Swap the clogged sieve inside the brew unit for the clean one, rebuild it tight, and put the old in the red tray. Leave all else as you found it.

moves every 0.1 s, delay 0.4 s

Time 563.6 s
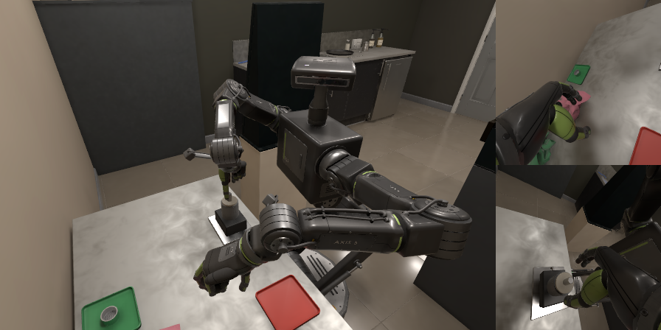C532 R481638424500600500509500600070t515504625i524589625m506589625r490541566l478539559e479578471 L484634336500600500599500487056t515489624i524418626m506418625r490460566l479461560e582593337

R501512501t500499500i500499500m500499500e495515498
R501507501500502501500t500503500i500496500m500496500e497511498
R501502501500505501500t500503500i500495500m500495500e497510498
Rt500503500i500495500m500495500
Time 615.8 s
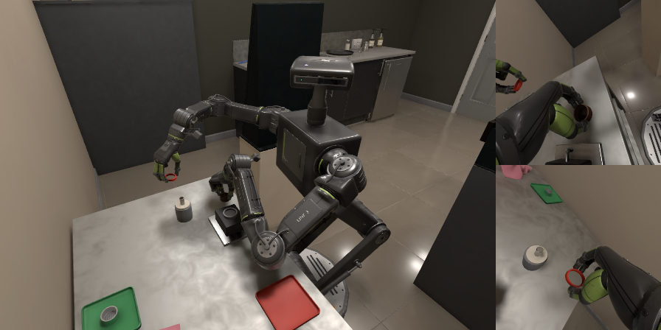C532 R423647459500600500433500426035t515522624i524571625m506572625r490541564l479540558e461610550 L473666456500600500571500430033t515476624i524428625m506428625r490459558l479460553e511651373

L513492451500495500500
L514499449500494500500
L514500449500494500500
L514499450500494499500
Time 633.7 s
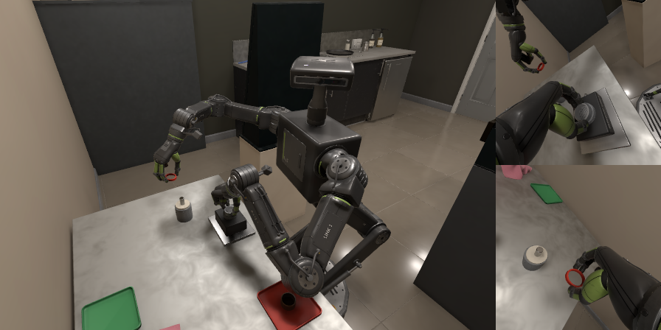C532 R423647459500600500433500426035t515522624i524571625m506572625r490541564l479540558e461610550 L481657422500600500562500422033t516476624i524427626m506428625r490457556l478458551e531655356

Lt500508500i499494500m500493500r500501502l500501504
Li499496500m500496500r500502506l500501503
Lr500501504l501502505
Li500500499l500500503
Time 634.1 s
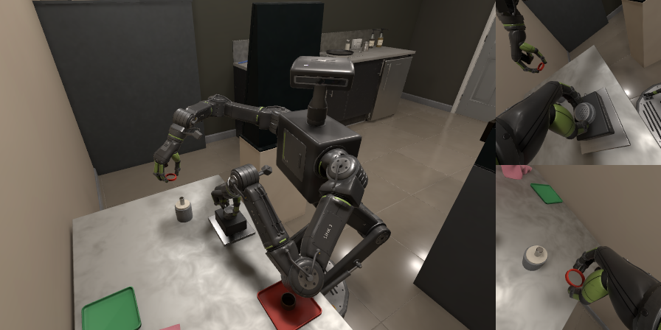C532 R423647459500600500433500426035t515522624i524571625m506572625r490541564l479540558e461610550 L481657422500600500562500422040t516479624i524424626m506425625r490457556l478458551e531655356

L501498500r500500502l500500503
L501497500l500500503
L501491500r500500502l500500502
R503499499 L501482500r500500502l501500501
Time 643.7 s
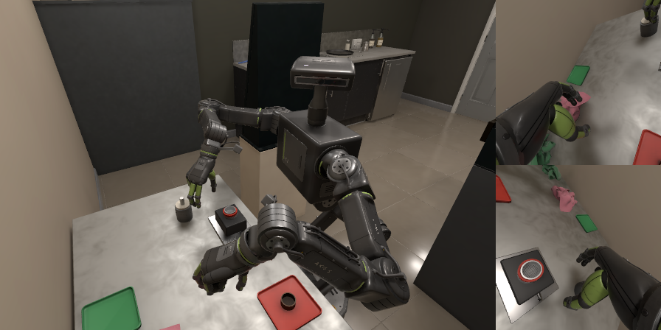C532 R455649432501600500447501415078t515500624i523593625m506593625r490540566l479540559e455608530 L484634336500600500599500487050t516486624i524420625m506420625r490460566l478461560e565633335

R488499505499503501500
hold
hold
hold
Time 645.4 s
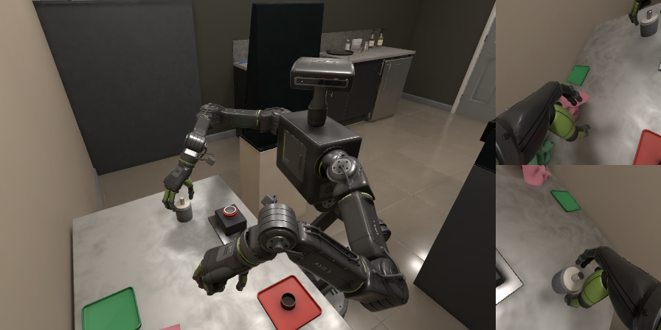C532 R436663437500600500435500424062t515508624i523585625m506587625r490540566l479540559e455616534 L484634336500600500599500487050t516486624i524420625m506420625r490460566l478461560e565632335

Rt500507500i499496500m500498500r500501499
Rt501514499i499493500m500495499r500500497l500500497
Rt501520497i499491499m500493498
Ri499491499r500500497
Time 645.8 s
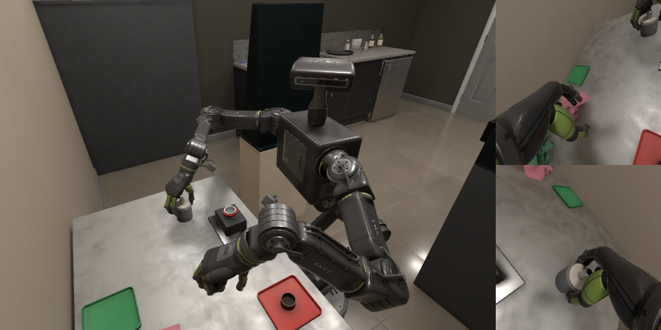C532 R436667437500600500435500424055t515511624i524582625m506581625r490540566l479540559e455618534 L484634336500600500599500487050t516486624i524420625m506420625r490460566l478461560e565632335

Rt501520497i499488499m500492498r500500497l501501498
R500498501t501518498r500500497l501501498
R501489501i499489499m500492499r500500497l501501498
R501477501t502517498r500500497l500500498
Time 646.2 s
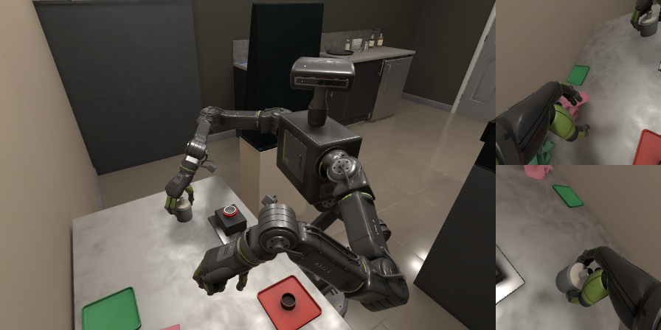C532 R436668437500600500435500424052t515513624i524581625m506580625r490540563l479540557e455619534 L484634336500600500599500487050t516486624i524420625m506420625r490460566l478461560e565632335

R502463501t502517498i499490499m500493499l500500498
R504454500500499500500t502516498i499491499m500494499r499501498l500500498
R513454497500497500500t501515498l500501498
R524461493500496500500t501514498m500495499
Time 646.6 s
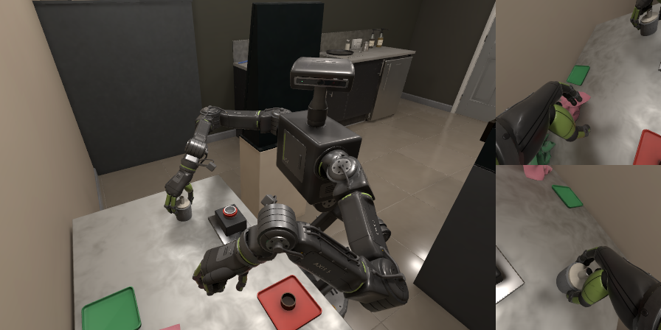C532 R436665437500600500435500424052t515513624i524581625m506580625r491540560l479541554e455618534 L484634336500600500599500487050t516486624i524420625m506420625r490460566l478461560e565632335

R535474490500493500500i499492499r500501499l500501499
R542486488500490500500e499488489
R545495488500489500500r500502499
R546497487500489500500
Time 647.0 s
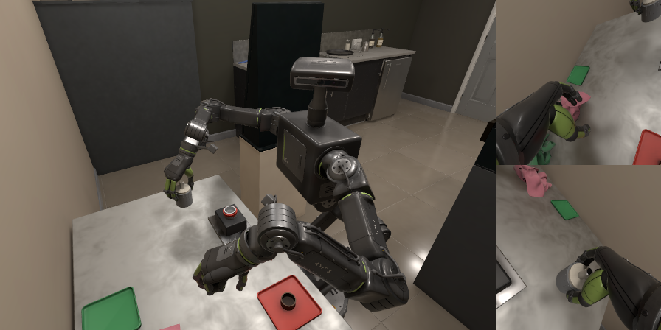C532 R440647436500600500437500422052t515513624i524581625m506580625r490541557l479541552e455610533 L484634336500600500599500487050t516486624i524420625m506420625r490460566l478461560e566632335

R547499487500489499500
R545499487500489499500
R540501489500491500500
R533503492499493500500
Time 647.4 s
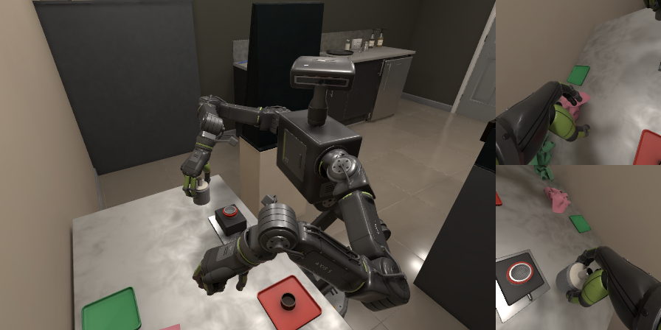C532 R461642430499600500451500413052t515513624i524581625m506580625r490542556l478542551e455604526 L484634336500600500599500487050t516486624i524420625m506420625r490460566l478461560e566632335

R521506496499496499500
R510507499
R503504500
R501501501
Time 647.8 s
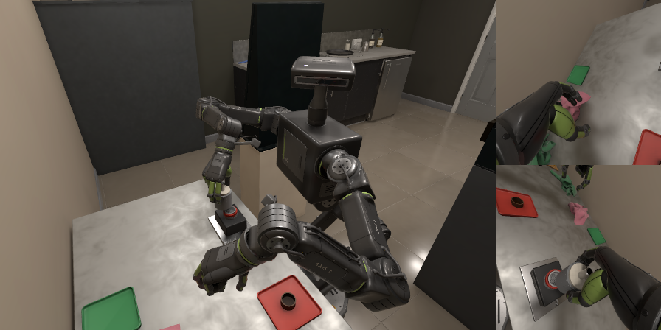C532 R478643425500600500463500407052t515513624i524581625m506580625r490543556l478542551e454603518 L484634336500600500599500487050t516486624i524420625m506420625r490460566l478461560e566632335

hold
hold
hold
hold
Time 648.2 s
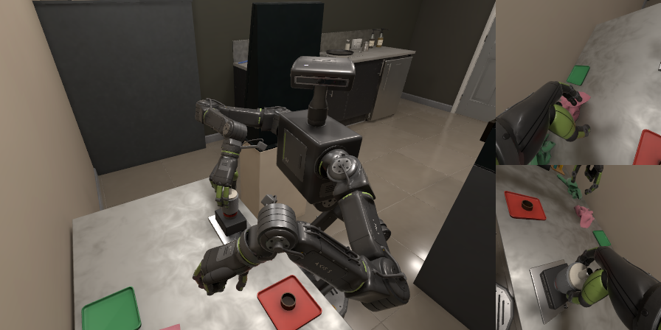C532 R481646424500600500464500407052t515513624i524581625m506580625r490543556l478542551e454604516 L484634336500600500599500487050t516486624i524420625m506420625r490460566l478461560e566632335

hold
R501501505495500503500
R502503508490500504500
R503504508491500503500
R502503506494500502500
R502501503497500501500
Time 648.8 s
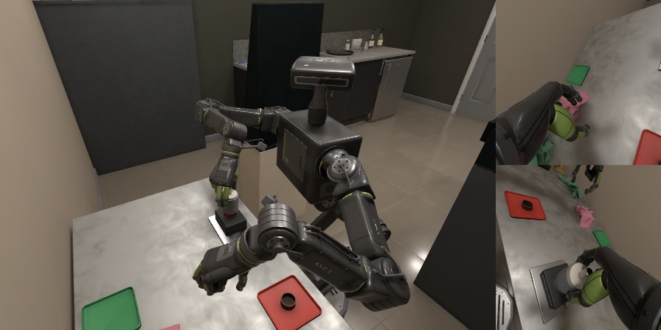C532 R481646424500600499464499407052t515513624i524581625m506580625r490543556l478542551e454604516 L484634336500600500599500487050t516486624i524420625m506420625r490460566l478461560e566632335

R501500501
R500499498
R499499497t502515498i498491499
R499499498
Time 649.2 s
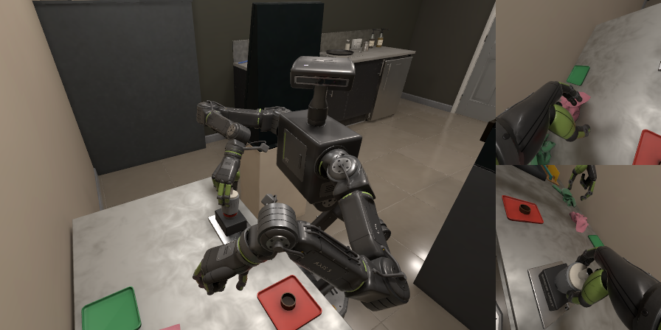C532 R481648426496599487465486407052t515513624i524581625m506580625r490543556l478542551e454609522 L484634336500600500599500487050t516486624i524420625m506420625r490460566l478461560e566632335

R500499499502500500500
R499499498505500499500
R498500497507500497500
R499501497507500497500
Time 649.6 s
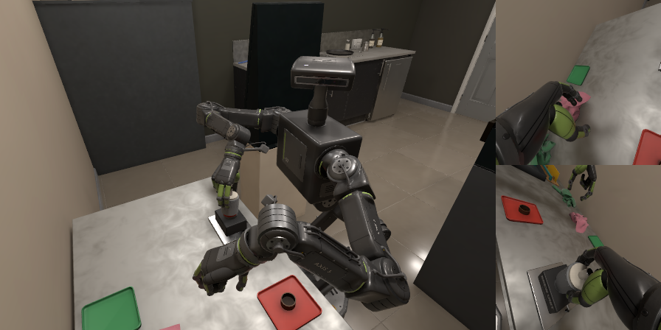C532 R481648425496599487465486407052t515513624i524581625m506580625r490543556l478542551e454609522 L484634336500600500599500487050t516486624i524420625m506420625r490460566l478461560e566632335

R500501498506500498500t501516498
hold
Rm500494499
R501498502500500500500
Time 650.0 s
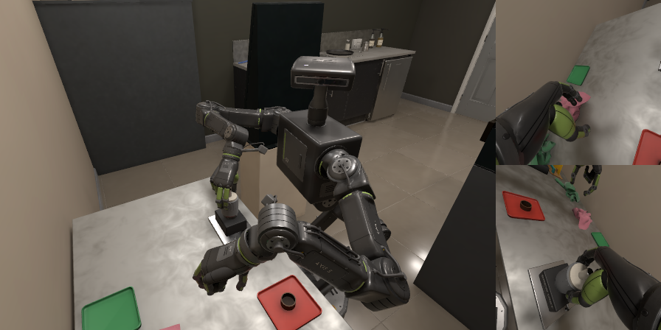C532 R480649424499600496465495407052t516513624i523581625m506579625r490543556l478542551e454607519 L484634336500600500599500487050t516486624i524420625m506420625r490460566l478461560e566632335

hold
hold
R500501502
R501502502
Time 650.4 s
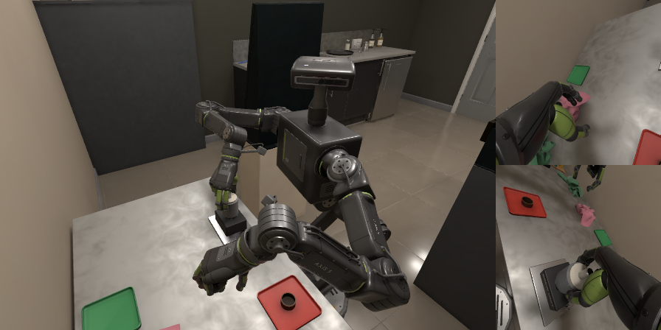C532 R480649424500600500465500406052t516513624i523581625m506579625r490543556l478542551e454606516 L484634336500600500599500487050t516486624i524420625m506420625r490460566l478461560e566632335

R501502502
R501501501500501500500
R500500501500505500500
R500500501500512500500
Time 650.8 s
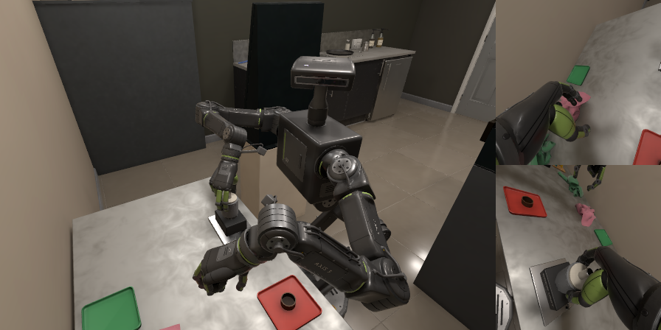C532 R481650424500600500465500406052t516513624i523581625m506579625r490543556l478542551e454607516 L484634336500600500599500487050t516486624i524420625m506420625r490460566l478461560e566632335

R500500501500529500500
R501500501500546500500t500515498i500492499m500496499
R501500500500553501500
R501499500500555501500e518469447
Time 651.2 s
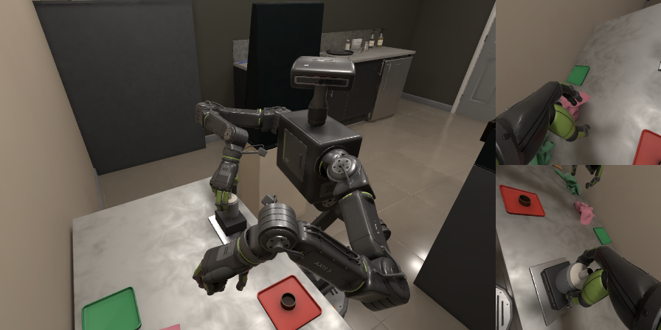C532 R481650424500600500459500409052t516513624i523581625m506579625r490543556l478542551e454607516 L484634336500600500599500487050t516486624i524420625m506420625r490460566l478461560e566632335

R501499500501555500500t503516499e528450451
R500499500501555500500e532454455
R500498500500555501500t506516499
R500499500500555501500
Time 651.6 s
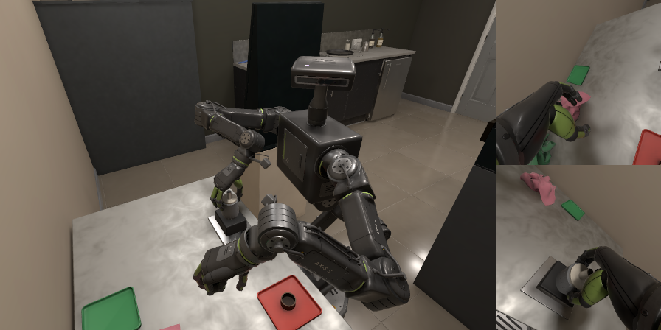C532 R481651424500600500407500463052t512512624i524580625m506579625r490543556l478542551e458597496 L484634336500600500599500487050t516486624i524420625m506420625r490460566l478461560e566632335

R500499500500555500500e515507469
R500499500500552500500t505512499i499494500m500496500
R500499500500535501500t502504500i500498500m500499500
R500499500500516501500t500499500i500501500m500501500
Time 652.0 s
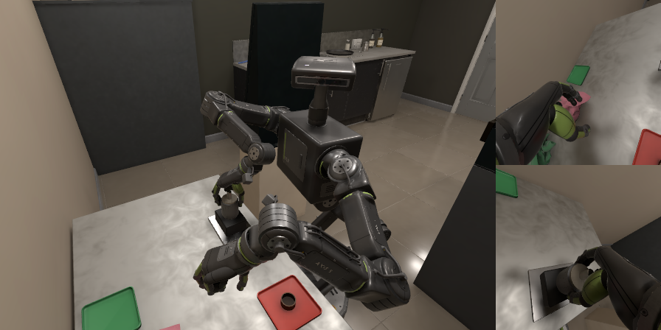C532 R481651424500600500406500534052t512512624i524580625m506579625r490543556l478542551e467586482 L484634336500600500599500487050t516486624i524420625m506420625r490460566l478461560e566632335

R499499501500506500500t500496500i500503500m500503500
Rt500495500i500504500m500504500
Rt502494500i500505500m501506500r500500503l501498502
Rt502497500m501504500r500499504l500499503
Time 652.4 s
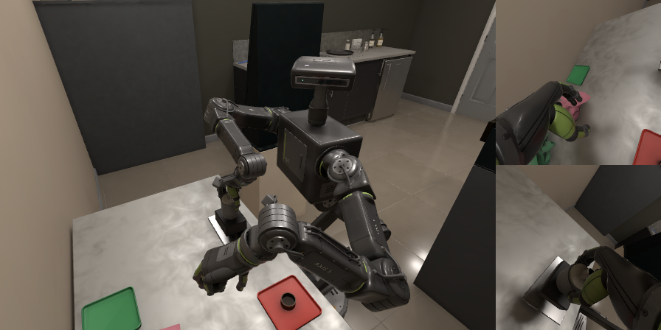C532 R481651424499600500444500583054t512512624i524581625m505581625r490543556l478542551e472589472 L484634336500600500599500487050t516486624i524420625m506420625r490460566l478461560e566632335

Rt502499500r500498507l500498506
Rr500499504l500499504
R501499501500489500500r500501503
R501498501500469500500r500500502l500500502
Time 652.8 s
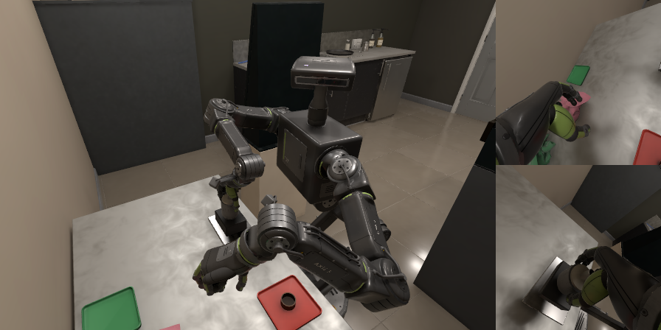C532 R481651424500600500445500584064t513506624i524586625m506586625r490542558l479541552e472590472 L484634336500600500599500487050t516486624i524420625m506420625r490460566l478461560e566632335

R500498501500455500500r500500502
R500498502500452499500
R500499502500452499500r500499501l501500501
R500499501499451500500r500499501e488493531
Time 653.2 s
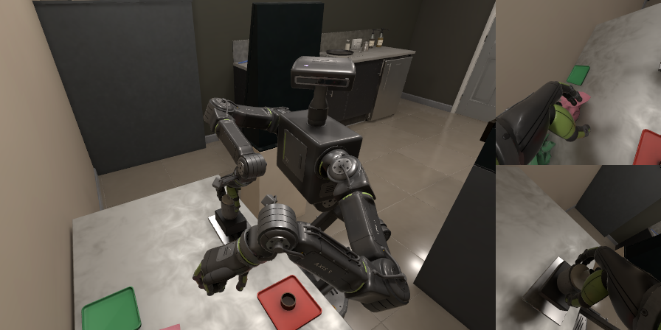C532 R481651423500600500435500576065t514506624i524587625m506587625r490542563l478540557e471589473 L484634336500600500599500487050t516486624i524420625m506420625r490460566l478461560e566632335

R500499501499451500500r500499501
R500499502500451500500l500500501
R500499502500451500500
R500499502500452499500
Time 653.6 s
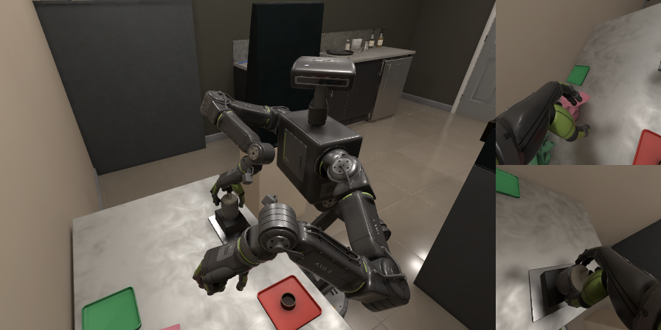C532 R481651424500600500401500513065t514506624i524587625m506587625r490541565l479539559e467586482 L484634336500600500599500487050t516486624i524420625m506420625r490460566l478461560e566632335

R500500501500452499500
R500500501500453499500
R500500501499455499500t501505500i500494500m500495500e496512532
R500499501499458499500
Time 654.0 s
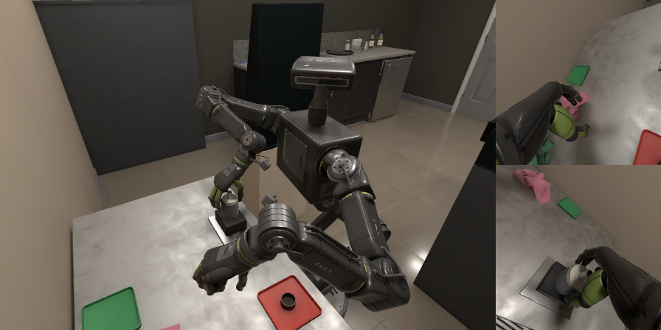C532 R481650424500600500419500442065t514506624i524587625m506587625r490540566l479539560e460587500 L484634336500600500599500487050t516486624i524420625m506420625r490460566l478461560e566632335

R500499501499462499500t500505500i500495500m500495500
R499499501499473499500t500505500i500496500m500495500
R499499501500486500500t500501500i499499500m500499500
Rt500506500i499496500m500498500r500500499l500500499
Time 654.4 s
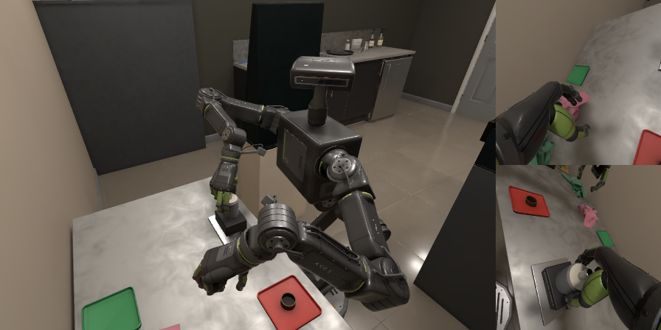C532 R481650424500600500483500401058t515510624i524582625m506583625r490540566l479539560e456594519 L484634336500600500599500487050t516486624i524420625m506420625r490460566l478461560e566632335

R501500501500501500500t500511499i499493500m500496499r500500497l500500497
R501500502500505499500t500514499m500494499l501500497
R501499502500509500500r500500497e502491499
R501499501500520500500t502515499i500490499m500493499r500500497l501501498
